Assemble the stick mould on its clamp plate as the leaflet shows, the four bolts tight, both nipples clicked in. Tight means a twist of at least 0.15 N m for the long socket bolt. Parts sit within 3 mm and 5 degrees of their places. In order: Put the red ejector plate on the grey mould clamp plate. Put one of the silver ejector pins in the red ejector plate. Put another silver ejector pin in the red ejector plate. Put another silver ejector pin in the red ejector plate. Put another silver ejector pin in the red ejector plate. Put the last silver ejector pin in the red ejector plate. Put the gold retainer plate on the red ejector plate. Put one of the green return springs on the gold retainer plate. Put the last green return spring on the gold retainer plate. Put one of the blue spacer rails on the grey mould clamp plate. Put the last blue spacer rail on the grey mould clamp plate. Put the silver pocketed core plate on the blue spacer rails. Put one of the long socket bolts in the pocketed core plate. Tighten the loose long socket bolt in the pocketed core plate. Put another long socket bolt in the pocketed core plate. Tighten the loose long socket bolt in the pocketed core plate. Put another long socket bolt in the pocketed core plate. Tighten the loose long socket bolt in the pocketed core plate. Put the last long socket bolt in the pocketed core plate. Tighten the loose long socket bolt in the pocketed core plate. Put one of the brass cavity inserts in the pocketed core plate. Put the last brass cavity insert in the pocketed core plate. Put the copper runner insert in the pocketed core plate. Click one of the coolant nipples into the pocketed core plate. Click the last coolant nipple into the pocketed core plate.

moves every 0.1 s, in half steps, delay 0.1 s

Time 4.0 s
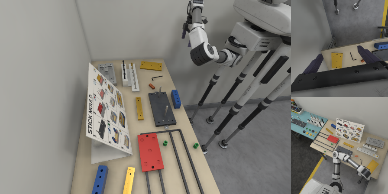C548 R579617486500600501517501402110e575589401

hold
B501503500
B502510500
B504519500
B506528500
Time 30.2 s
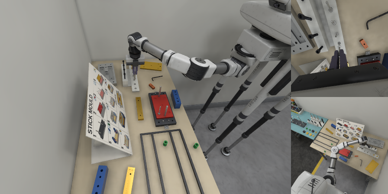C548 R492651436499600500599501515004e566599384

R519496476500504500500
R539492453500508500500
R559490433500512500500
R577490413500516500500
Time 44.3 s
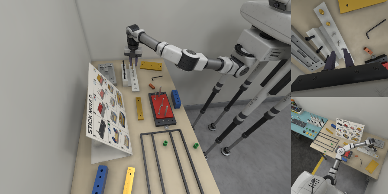C548 R488652458500600500599500490026e559601402

R502516501
hold
hold
hold
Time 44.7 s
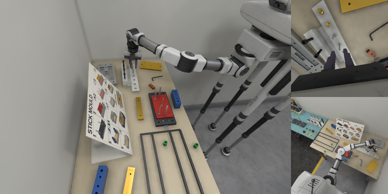C548 R488655458499600500599501490026e559602401

R499510502
R501520502
R501536502
R502544501
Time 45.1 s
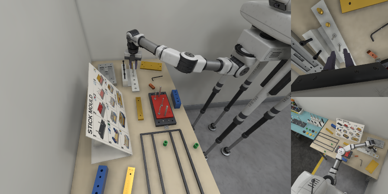C548 R488658458499600500599501490026e559603401

R502540501
R500526500500500500474
R500512500
R500506500
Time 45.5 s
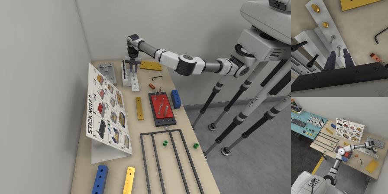C548 R488664458499600500599501490026e558606400

hold
R500502500
hold
hold
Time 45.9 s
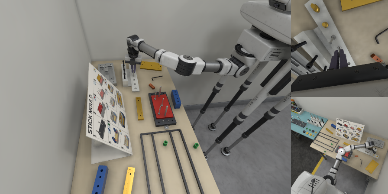C548 R488664458499600500599501490005e558606400

hold
R502478501
R502454501
R500430500
R498428499
R498450499
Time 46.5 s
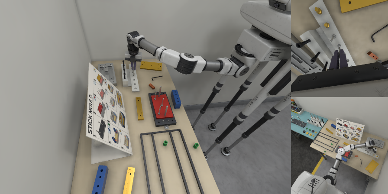C548 R488655458499600500599501490005e559601401

hold
hold
hold
hold
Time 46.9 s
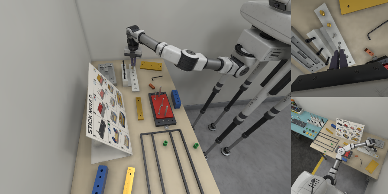C548 R488651458499600500599501490005e559600402

R500488500
R501472498
R510450486
R521438466
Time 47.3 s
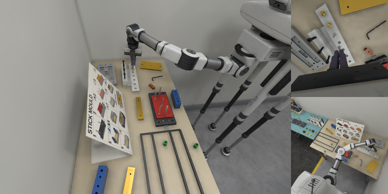C548 R489646458499600500599501490005e560597402

R543444433
R560462406
R572482391
R577492390
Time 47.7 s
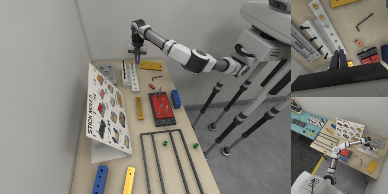C548 R499637441499600500599501490005e569591383

R577498388
R578500386
R576502386
R575500388
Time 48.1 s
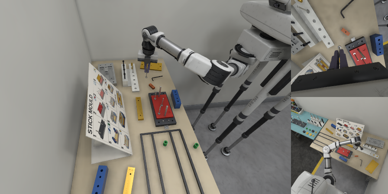C548 R515637419499600500599501490005e585591362

R575500388
R575500388
R576500386
R576502384
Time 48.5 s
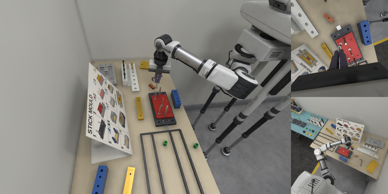C548 R529637396499600500599501490005e605592347

R574512385
R569526394
R555546417
R540562444
